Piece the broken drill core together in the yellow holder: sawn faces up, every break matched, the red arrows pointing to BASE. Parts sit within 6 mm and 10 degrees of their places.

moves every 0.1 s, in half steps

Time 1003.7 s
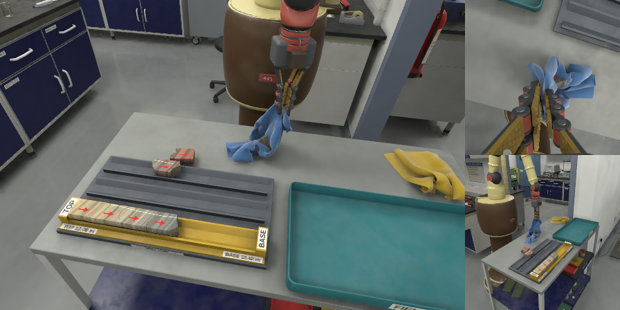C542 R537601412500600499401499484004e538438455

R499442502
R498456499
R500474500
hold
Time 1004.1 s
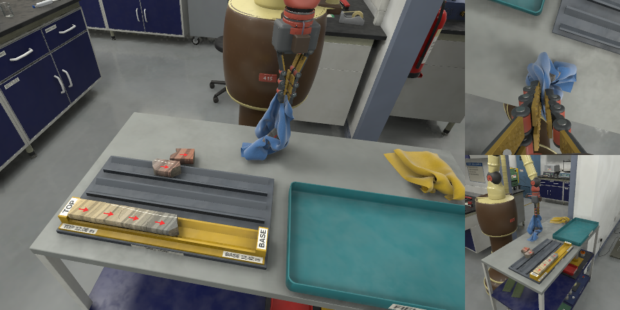C542 R537594412500600500401500484004e538432462

R499496502
hold
hold
hold
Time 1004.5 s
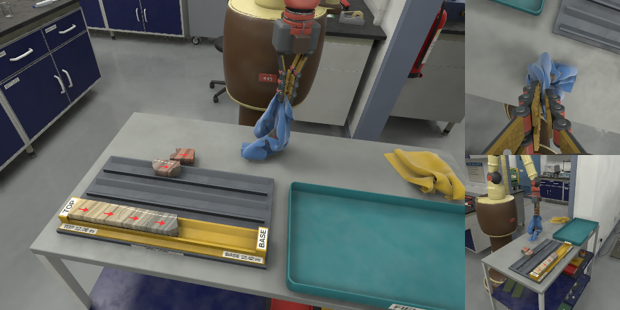C542 R537594412500600500401500484004e538432462

hold
hold
hold
hold
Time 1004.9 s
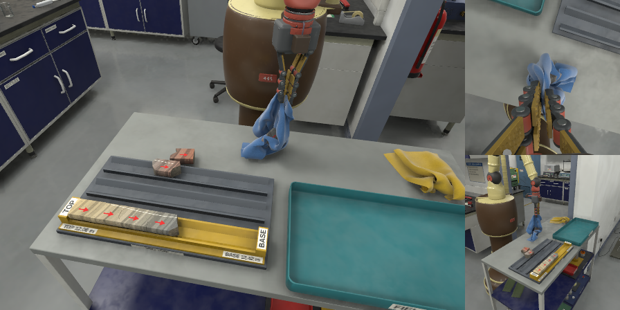C542 R537594412500600500401500484004e538432462

hold
hold
hold
hold
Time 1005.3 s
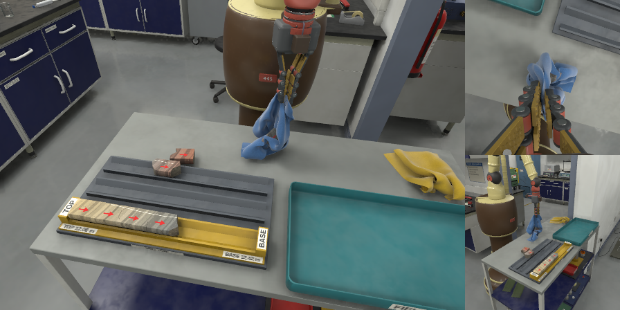C542 R537594412500600500401500484004e538432462

hold
hold
R497476500
R498456499
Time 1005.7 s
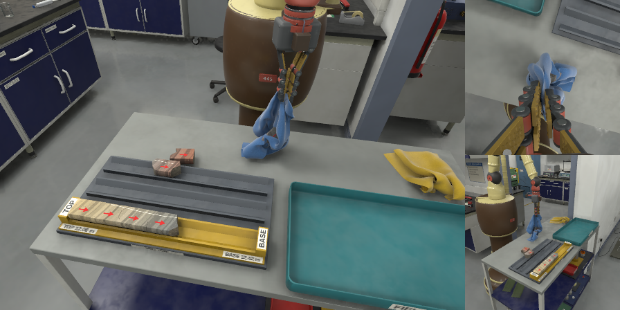C542 R537591411500600499401499484004e538431463

R498438499
R497432500
R497428497
R494428495501502498500
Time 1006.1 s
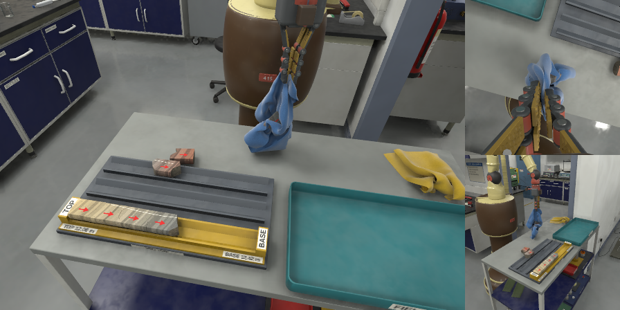C542 R536578411500600499401499484004e539425472

R491434485501512498500
R489442476503526500500
R485462465502542501500
R481482456500556500500
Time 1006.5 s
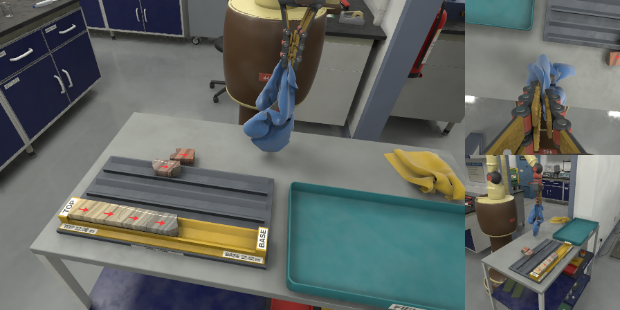C542 R534568405500600500400500506004e538422476

R478492454500562500500
R477492453500564500500
R476490454497564500500
R477490455497564500500
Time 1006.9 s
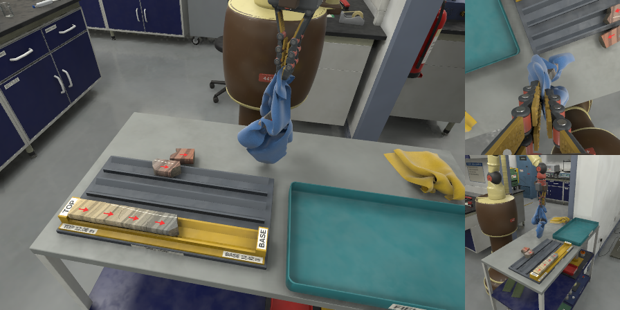C542 R530567394500600500414500551004e536424470

R479492457499564502500
R478494454499564502500
R478494454499566502500
R477494453498566499500
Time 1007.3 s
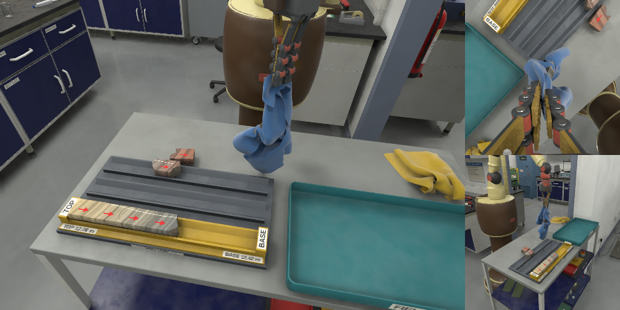C542 R526567385499600500441499581004e534427463

R476492454498564499500
R477494455500564500500
R478492454499564502500
R478494454499564502500
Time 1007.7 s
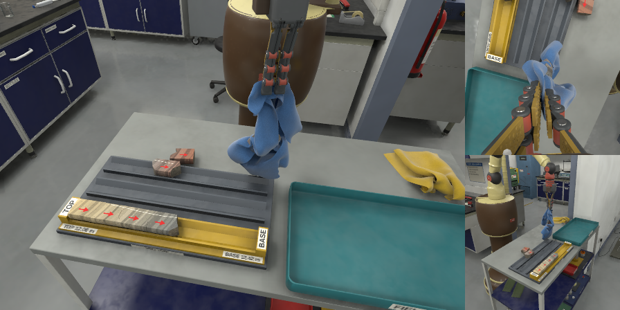C542 R521566373500600501490499600004e532431457

R478496454497564500500
R477498453498564499500
R475496451497564500500
R475496451499564502500
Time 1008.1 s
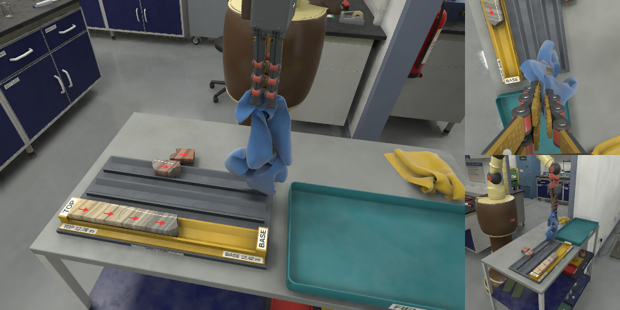C542 R516566363500600500536500593004e530436450

R478498454499564502500
R480498455500564500500
R480496455498564499500
R480496452497566500500
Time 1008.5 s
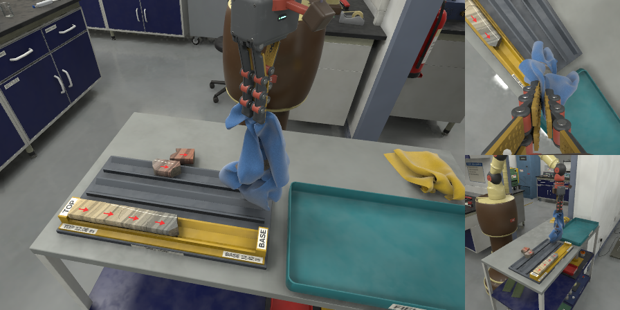C542 R512567352500600501574499567004e527442443

R478498451497566500500
R477498453499564502500
R477498458500560500500
R482498465500554500500
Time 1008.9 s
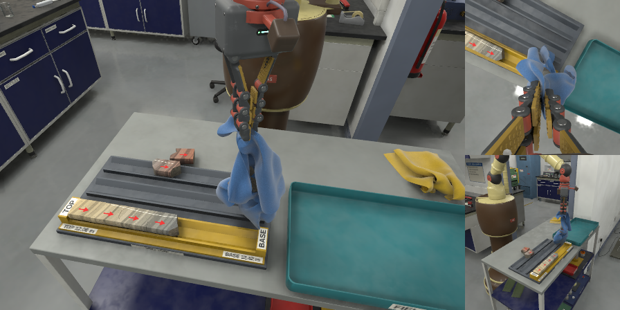C542 R507567342500600501596500527004e525449436

R486496473497540500500
R493496484497526500500
R497494495497514500500
hold
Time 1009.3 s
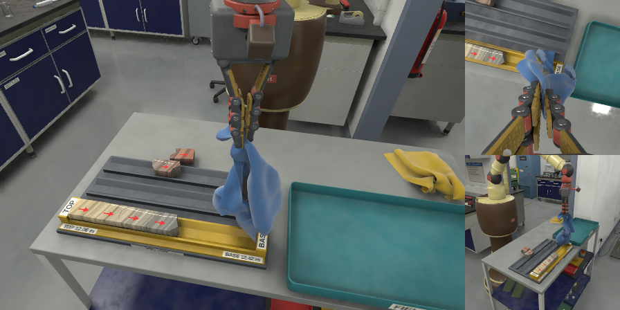C542 R506567339500600500599500511004e524452433

R499496502
hold
hold
hold
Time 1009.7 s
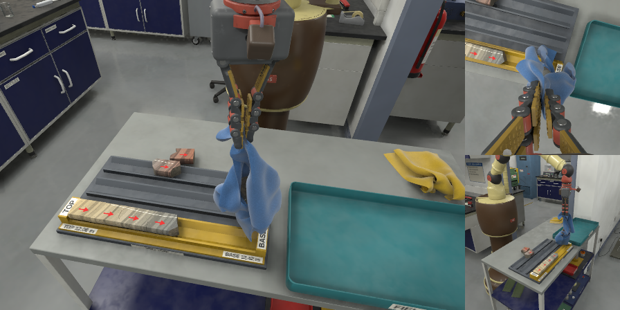C542 R506567339500600500599500511004e524452433

hold
hold
hold
hold
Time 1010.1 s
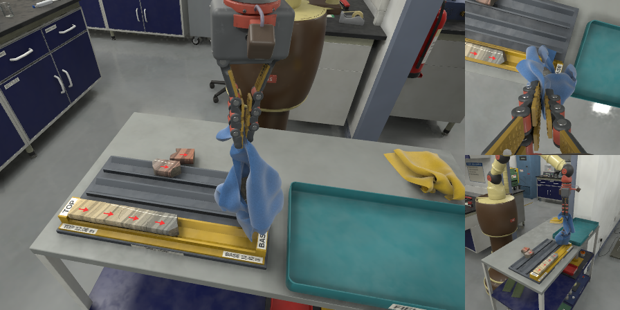C542 R506567339500600500599500511004e524452433

hold
hold
hold
hold
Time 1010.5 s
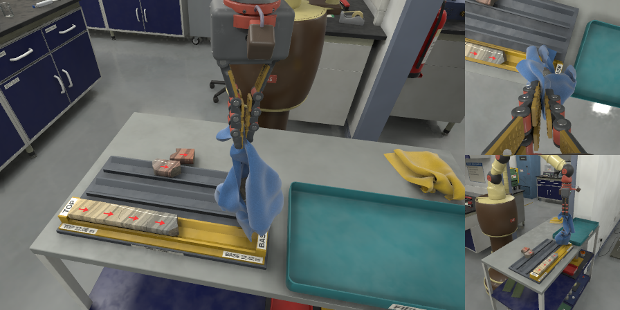C542 R506567339500600500599500511004e524452433

hold
hold
hold
hold
